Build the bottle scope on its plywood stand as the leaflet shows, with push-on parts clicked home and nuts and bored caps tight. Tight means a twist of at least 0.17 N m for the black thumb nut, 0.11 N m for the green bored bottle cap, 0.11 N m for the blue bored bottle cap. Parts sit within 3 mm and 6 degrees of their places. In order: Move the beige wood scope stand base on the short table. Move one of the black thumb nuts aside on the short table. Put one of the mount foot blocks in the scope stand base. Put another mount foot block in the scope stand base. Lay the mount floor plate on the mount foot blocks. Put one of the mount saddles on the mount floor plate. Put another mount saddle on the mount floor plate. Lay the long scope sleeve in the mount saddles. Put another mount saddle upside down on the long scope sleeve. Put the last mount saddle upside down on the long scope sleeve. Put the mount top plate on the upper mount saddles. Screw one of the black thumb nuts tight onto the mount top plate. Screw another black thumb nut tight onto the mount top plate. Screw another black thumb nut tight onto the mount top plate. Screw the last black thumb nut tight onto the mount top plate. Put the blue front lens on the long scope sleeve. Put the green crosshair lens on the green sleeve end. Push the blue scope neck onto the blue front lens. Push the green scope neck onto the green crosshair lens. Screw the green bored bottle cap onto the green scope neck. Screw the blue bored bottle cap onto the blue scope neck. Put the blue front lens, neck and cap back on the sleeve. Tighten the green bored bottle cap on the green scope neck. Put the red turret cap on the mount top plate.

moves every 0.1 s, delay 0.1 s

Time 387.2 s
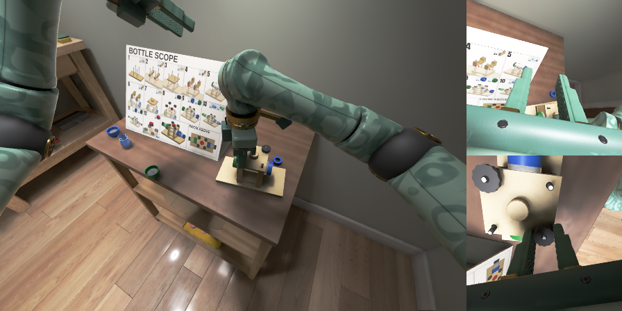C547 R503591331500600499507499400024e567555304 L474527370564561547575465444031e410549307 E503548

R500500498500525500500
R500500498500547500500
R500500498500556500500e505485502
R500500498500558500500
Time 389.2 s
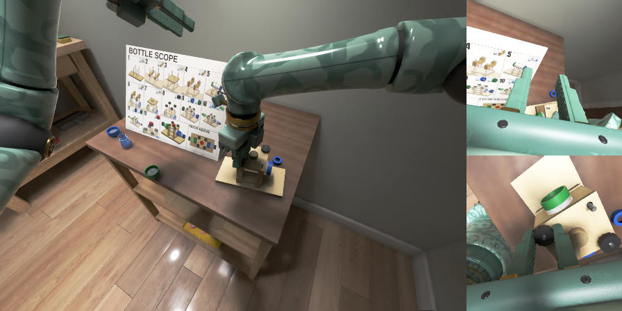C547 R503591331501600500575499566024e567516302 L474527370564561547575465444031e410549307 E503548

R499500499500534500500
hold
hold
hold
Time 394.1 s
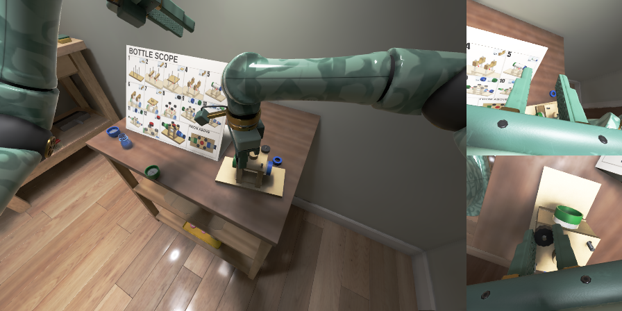C547 R503591331500600501488499599023e570527305 L474527370564561547575465444031e410549307 E503548

R499500499500557501500
R499500499500557501500
R499500499500557500500
R499500499500545500500
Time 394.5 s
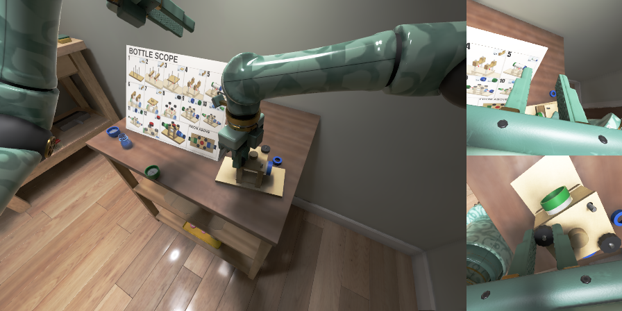C547 R503591331501600501568499573023e567518303 L474527370564561547575465444031e410549307 E503548

R499500499500521500500
hold
hold
R499500499500499500514
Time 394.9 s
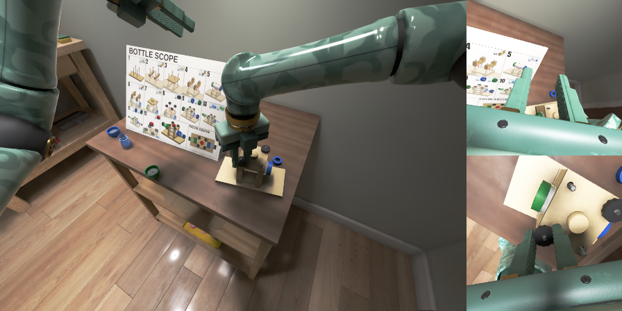C547 R503591331501600500592499540023e565514302 L474527370564561547575465444031e410549307 E503548

R499500499500499500509
hold
hold
R500498500500496500500
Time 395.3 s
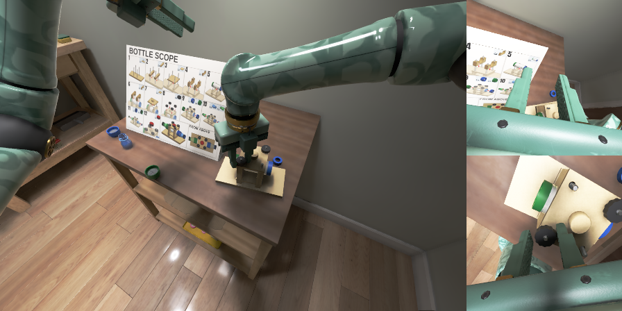C547 R503592330501600500592499540032e565514302 L474527370564561547575465444031e410549307 E503548

R500496500500476500500
R500494499500454500500
R500495499500444500500
R500496500500443500500
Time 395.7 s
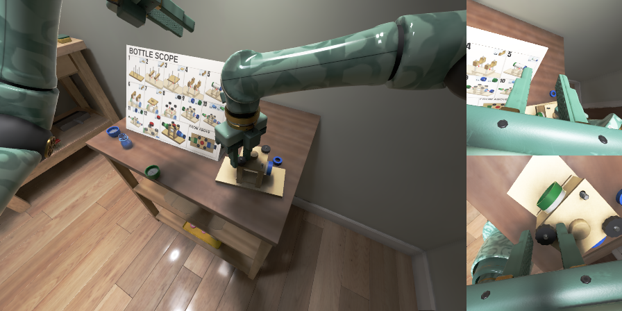C547 R503590330501600500571499570032e567517303 L474527370564561547575465444031e410549307 E503548

R500498500500443500500
R500499499500443500500
R500500499501443500500
R500500499501443500500
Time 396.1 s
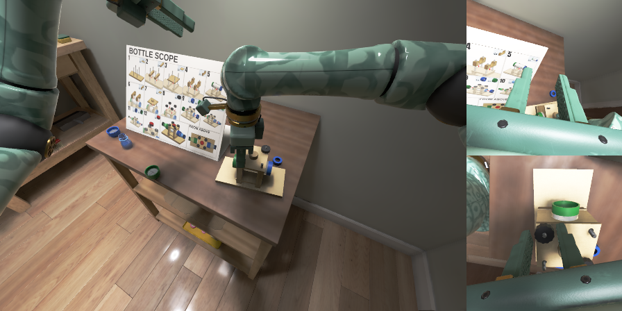C547 R502589331500600500492500600032e570527304 L474527370564561547575465444031e410549307 E503548

R500500499500443499500
R500500500500443499500
R500500500501444500500
R500500499501443500500
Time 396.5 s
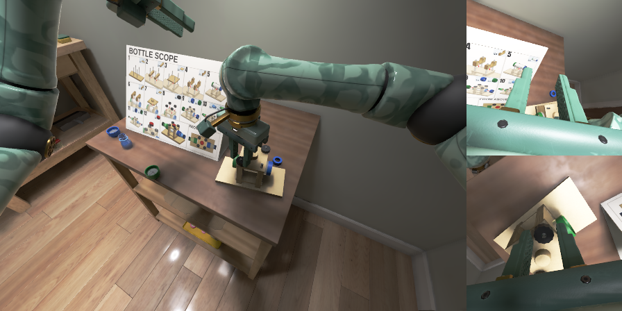C547 R502589331500600500413500549032e571538305 L474527370564561547575465444031e410549307 E503548

R501500499500443500500
R500500499500443500500
R500500499500443500500
R500500499500443500500
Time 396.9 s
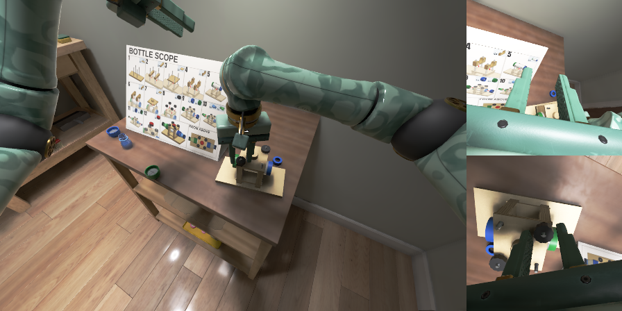C547 R503589331499600499406499465032e570546305 L474527370564561547575465444031e410549307 E503548

R500501499500443500500
R500502499501443500500
R500504500501443500500
R500506500500447500469
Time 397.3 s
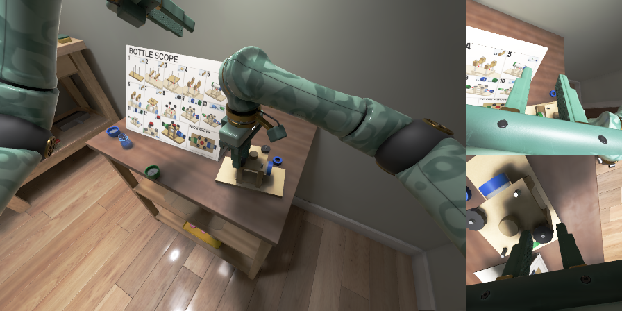C547 R503590330500600499457499410032e568552305 L474527370564561547575465444031e410549307 E503548

R500504499500467499500
hold
R500502499500499500500
R500502499500504500500
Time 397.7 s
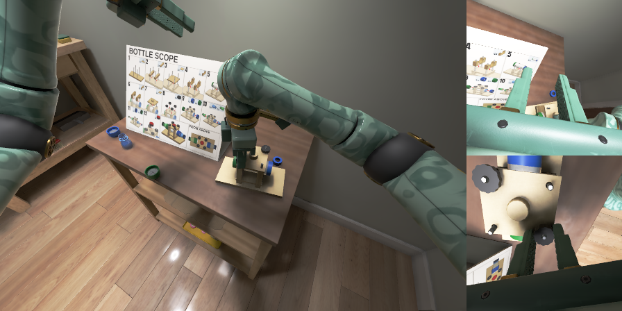C547 R503591331501600499507499400024e566557304 L474527370564561547575465444031e410549307 E503548

R500502499500525500500e503498501
R500502499500547500500
R500502499500557500500
R500502499500559500500
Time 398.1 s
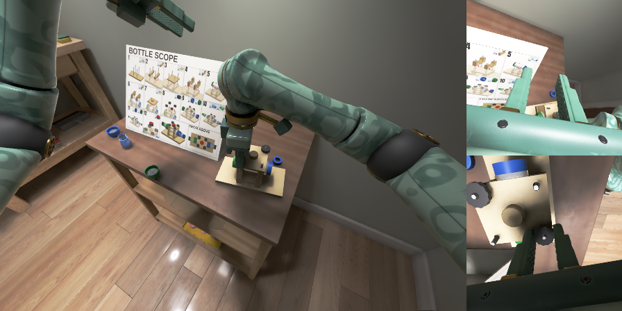C547 R502591331500600500462500407024e568553305 L474527370564561547575465444031e410549307 E503548

R500502499500559500500
R500502498500559500500
R500502498500559501500e504485500
R499502498499559501500
